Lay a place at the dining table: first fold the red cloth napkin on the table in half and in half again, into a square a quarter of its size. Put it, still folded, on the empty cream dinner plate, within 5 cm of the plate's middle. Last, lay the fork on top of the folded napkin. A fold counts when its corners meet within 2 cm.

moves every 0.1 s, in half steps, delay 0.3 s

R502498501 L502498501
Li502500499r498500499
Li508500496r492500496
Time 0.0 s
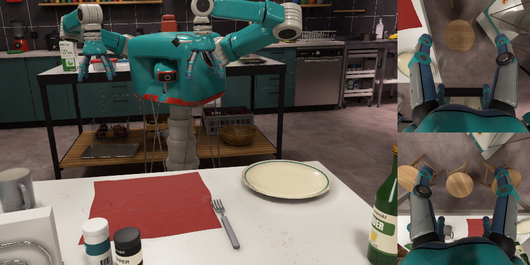C517 R410544559500600499579499438126t500427623i572500623m500572623r428500623e370502620 L506542532500600500421500561126t500573623i573500623m500427623r427500623e576501544

R499496502 Li514500492r486500492
Li519500488r481500488
Li514500491r486500491
Li510500493r490500493
Li505500496r495500496
Li503500497r497500497
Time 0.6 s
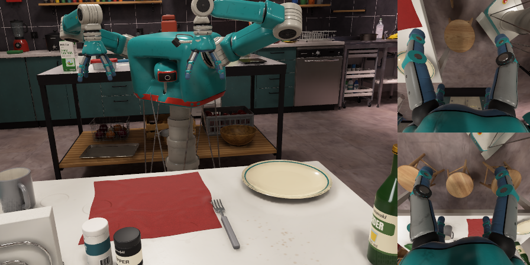C517 R410544560500600499579499438126t500427623i572500623m500572623r428500623e370502620 L506542532500600500421500561126t500573623i585500616m500427623r415500616e576501544

Lt500499500m500501500
L498494474500508500500t500491500m500509500
L497490429500520500500t500488500m500512500
L498488402500528500500t500489500m500511500
L499488398500530500500t500492500m500511500
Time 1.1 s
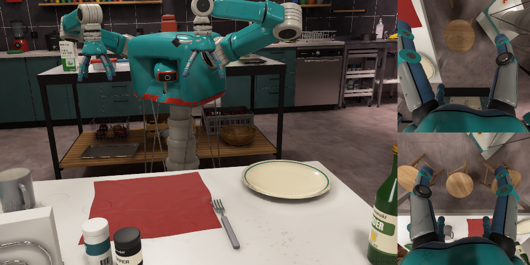C517 R410544560500600499579499438126t500427623i572500623m500572623r428500623e370502620 L506542532500600500421500561126t500572623i595500609m500428623r405500609e576501544

L498486402500530500500t500494500m500511500
L498486402498530499500t500495500m500511500
L499488400498530499500t500495500m500511500
L497488399499530502500t500494500m500511500e450502468
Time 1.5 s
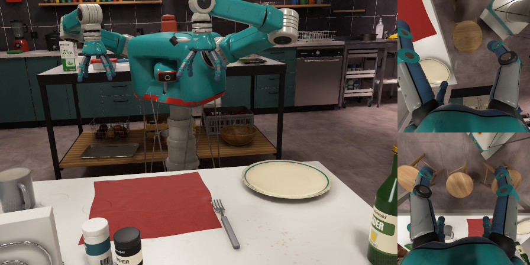C517 R410544559500600499579499438126t500427623i572500623m500572623r428500623e370502620 L505540513500600501434499575104t500559624i596500608m500441624r404500608e571506537

L497486399499530502500t500492500m500511500e446486473
L497484399497528501500t500492500m500512500e439480474
L496486401496528499500t500492500m500512500e432482476
L498484404496528501500t500493500m500506500e422486475
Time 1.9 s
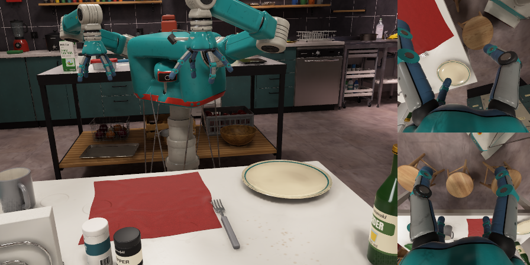C517 R410544559500600499579499438126t500427623i572500623m500572623r428500623e370502620 L504538490500600502453498588084t500552624i596500608m500455624r404500608e560510528

L498486415497526501500t500489499m500505499e416488479
L499488430497522501500m500502499
L499490455498514499500t500491498i500500501m500516495r500500501
Lt500497500m500501500
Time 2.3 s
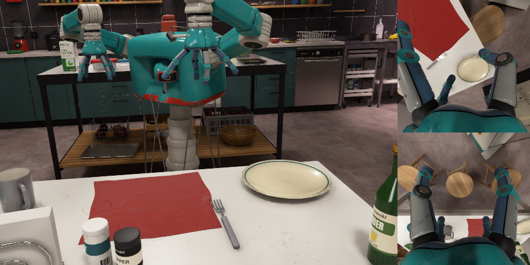C517 R410544559500600499579499438126t500427623i572500623m500572623r428500623e370502620 L504535468500600501473499596061t500542624i596500608m500467624r404500608e544507522

Lt500493499i499500501m500509498r501500501
L502496501t500482494i495500504m500520491r505500504
Lt500500501i500500499m500495502r500500499
Li502500499r498500498
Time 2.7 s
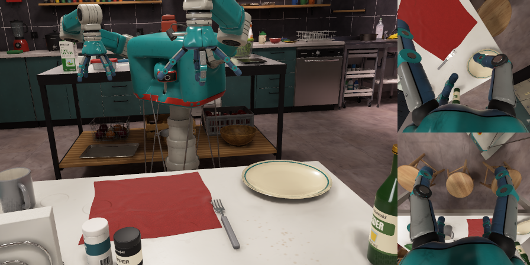C517 R410544559500600499579499438126t500427623i572500623m500572623r428500623e370502620 L503534457500600501484499599042t500532622i597500608m500476621r403500608e530505520

R501502503e499510497 L501500503r497500498
R501512503e496534492 L501512503m500493501r499500500e505516498
R502526501e495556490 L500526500m500497500r500500501e503530497
R500538500e496568488 L501538498e504542495
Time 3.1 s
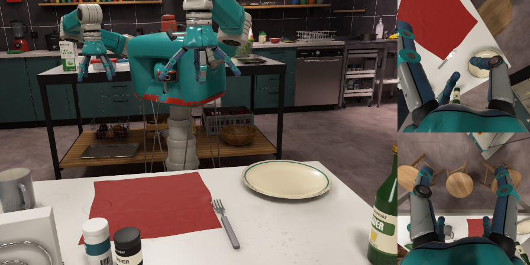C517 R410544559500600499579499438126t500427623i572500623m500572623r428500623e370502620 L503534457500600500484500599036t500527622i595500609m500477622r405500609e530505520

R500548500e494572487 L500546500e508548494
R502552501500500500500e494572487 L501550503r499500499e513552494
R501548503e495568490 L501548503r498500498e510550495
R500544500e495564490 L502544501500500500500e506548494
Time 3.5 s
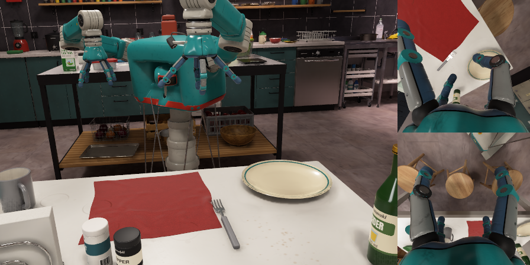C517 R410550559501600499579499438126t500427623i572500623m500572623r428500623e369513618 L503541457500600500484500599047t500531623i596500608m500470623r405500609e531511519

R502540501e497558490 L502538501e504546495
R501540503e495558490 L499540502e505548493
R501538503e495558490 L501540503e506548494
R502542501e496560488 L502542501e506548494
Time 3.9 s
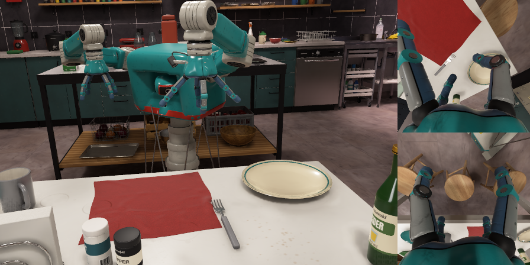C517 R409561559501600500579499438126t500427623i572500623m500572623r428500623e367528615 L503552457500600500483500599047t500531623i596500608m500470623r405500610e534522518

R502542501e496558488 L502540501e506548494
R501538503e495556490 L501538503e506546494
R501536503e498556489 L503536503e506548494
R501532503e498552489 L501530503e506542496
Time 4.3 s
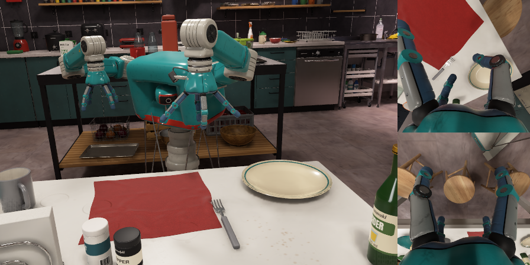C517 R410571559501600499579499438126t500427623i572500623m500572623r428500623e366542613 L503562457500600500483500599047t500531623i596500608m500470623r405500610e535533517

R501522503e500544489 L502522501e501534496
R501508503e501530490 L501506503e499524497
Re502512494
R501496503499500502500
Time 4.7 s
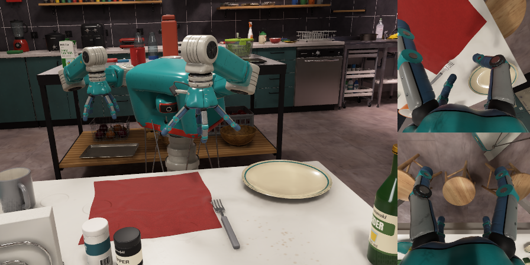C517 R410580559501600499579499438126t500427623i572500623m500572623r428500623e365554611 L503571457500600500483500599047t500531623i596500608m500470623r405500610e536543516

L501498503
hold
hold
R502498501 L500520489
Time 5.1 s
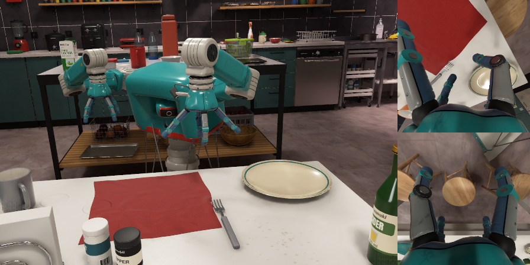C517 R410581560500600499579499438126t500427623i572500623m500572623r428500623e366557609 L503571457500600500483500599047t500531623i596500608m500470623r405500610e536546515

R502498501 L497554471497498501500e492512493
L497578459
L498580457500498500500
L498574463500498500500
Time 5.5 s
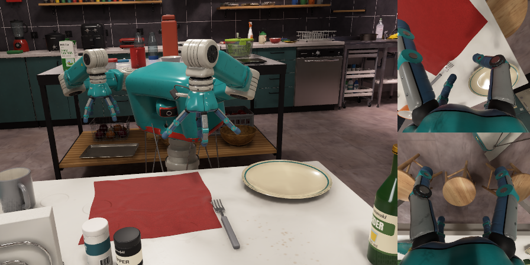C517 R410581560500600499579499438126t500427623i572500623m500572623r428500623e366557609 L503573456500600500483500599047t500531623i596500608m500470623r405500610e536546515

L498566470
L499556478498498499500
L500546489
L501538498
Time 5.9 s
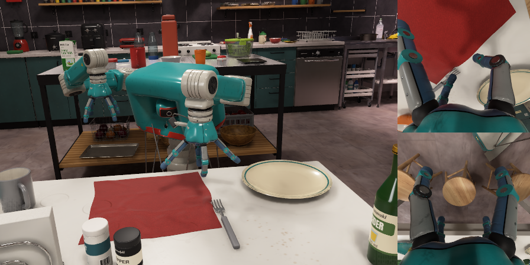C517 R410581559500600499579499438126t500427623i572500623m500572623r428500623e366557609 L503591447500600500482500598047t500531623i596500608m500470623r405500610e530552513

L502530501
L502518501
L499506502
hold
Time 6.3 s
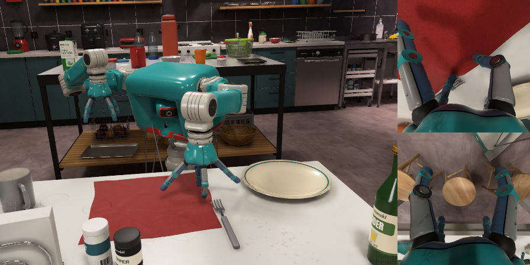C517 R410581559500600499579499438126t500427623i572500623m500572623r428500623e366557609 L502603444500600500481500598047t500531623i596500608m500470623r405500610e529558512

hold
hold
hold
L500504500
